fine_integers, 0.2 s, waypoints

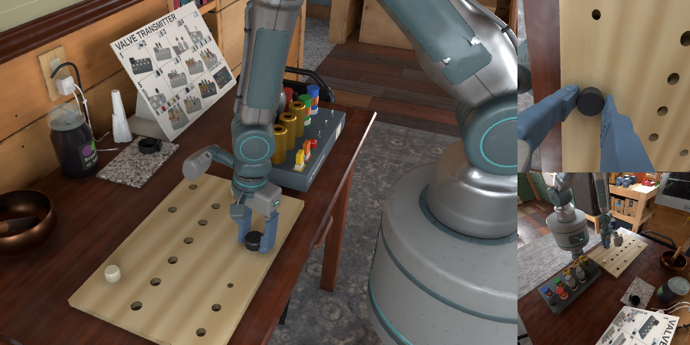R 398 164 32, 7 1 -100, 100 5 7, 40. Camera -32 693 696, 48 -64 -59, -80 -60 0
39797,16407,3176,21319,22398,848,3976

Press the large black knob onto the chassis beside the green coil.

39836,16415,3229,21322,22405,821,3022
